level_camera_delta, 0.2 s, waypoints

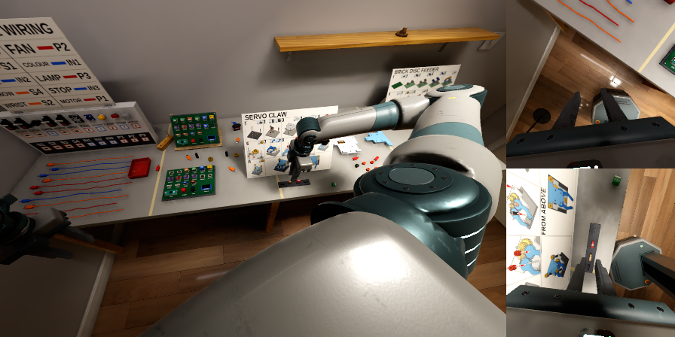R 176 625 411, 0 100 0, 13 0 -99, 22. L -543 569 111, 0 100 0, 66 0 75, 50. Base. Head -33 54. Camera 696, 0 81 59, 100 0 0

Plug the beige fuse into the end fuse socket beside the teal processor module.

R502503500500500500500 L500500500500500500500 B500500500
